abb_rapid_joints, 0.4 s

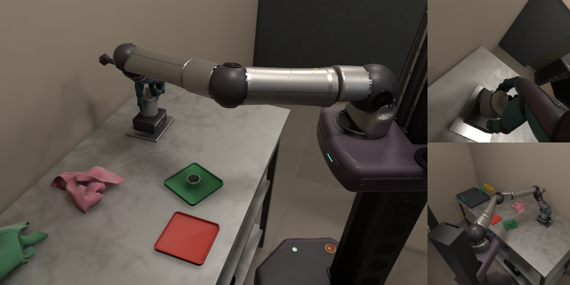R joints -6 85 -78 46 42 76 81, 651 -295 110, 2 1 -100, -41 -91 -1, 66, tips 15 6 124, 24 87 125, 6 88 126, -10 40 66, -21 39 60. Torso joints 728. Base. Camera 483 784 766, -4 -79 -61, -100 4 2
MoveAbsJ [-5.7,85.2,-77.6,46.3,42.2,75.6,81.3], vmax, fine, tool0;
g_MoveTo 66.5;
Set_thumb [15.0,6.0,124.2];
Set_index [23.9,87.2,125.5];
Set_middle [6.0,87.7,125.6];
Set_ring [-9.9,40.0,65.8];
Set_little [-21.3,39.0,59.7];
Set_torso [728.3];
Set_base [0.0,0.0,0.0];

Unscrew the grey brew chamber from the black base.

MoveAbsJ [9.1,88.5,-76.6,17.2,42.4,100.9,109.8], vmax, fine, tool0;
g_MoveTo 66.3;
Set_thumb [15.4,5.2,124.2];
Set_index [24.2,87.7,125.4];
Set_middle [5.9,87.6,125.6];
Set_ring [-9.9,40.4,65.5];
Set_little [-20.6,39.1,58.9];
Set_base [0.0,0.2,0.0];
